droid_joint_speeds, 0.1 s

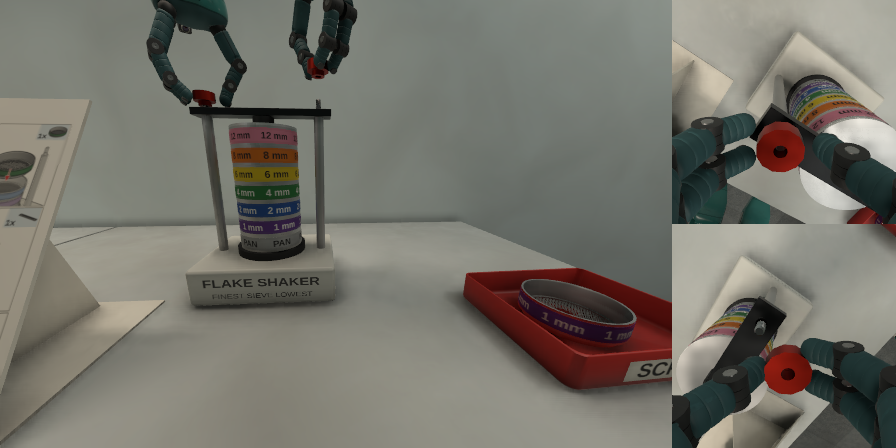R joints 133 49 -77 69 112 -107 -151, 541 -100 337, -1 1 -100, -91 -42 1, 20, tips 0 -18 145, 12 19 146, -12 20 146. L joints 146 34 -118 49 140 -89 145, 602 58 302, 1 -3 -100, 34 -94 3, 36, tips 0 27 145, 12 -26 146, -12 -26 146. Torso joints 418. Base. Head -16 14. Camera 191 -26 199, 93 -27 -25, -28 -96 0

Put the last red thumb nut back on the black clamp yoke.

[-0.06, -0.18, 0.01, -0.46, -0.14, -0.05, -0.45, 0.95, 0.000, 0.000, 0.000, 0.000, 0.000, 0.000, 0.000, 0.000, 0.000, -0.01, -0.02, 0.00, -0.04, 0.00, -0.01, -0.01, 0.71, 0.000, 0.000, 0.000, 0.000, 0.000, 0.000, 0.000, 0.000, 0.000, -0.001, 0.000, 0.000, 0.00, 0.00, 0.00]
